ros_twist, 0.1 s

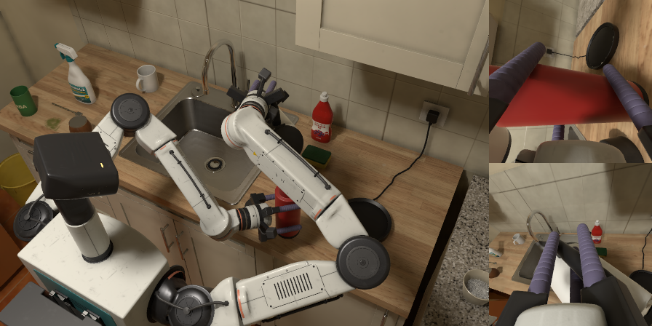R 643 -106 494, 92 28 -28, 39 -75 53, 35. L 537 -263 175, 73 -66 -17, -44 -28 -85, 103. Camera -250 -617 1328, 56 37 -74, 50 -86 -6

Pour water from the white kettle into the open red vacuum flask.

right_twist: {linear: {x: -0.015, y: -0.018, z: 0.023}, angular: {x: 0.12, y: -0.06, z: 0.00}}
right_gripper: {position: 0.026}
left_twist: {linear: {x: 0.000, y: 0.000, z: 0.000}, angular: {x: 0.00, y: 0.00, z: 0.00}}
left_gripper: {position: 0.093}
